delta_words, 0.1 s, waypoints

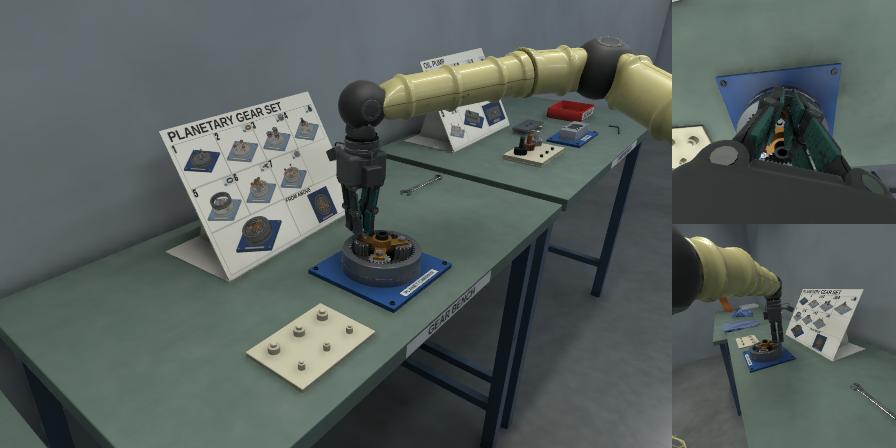R 47 448 912, 0 100 0, 89 0 45, 12. Base. Camera 530, 0 44 90, 100 0 0

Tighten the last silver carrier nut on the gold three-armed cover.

R right 9 away 2 cw 25 tipright 1 close 12 B500500500
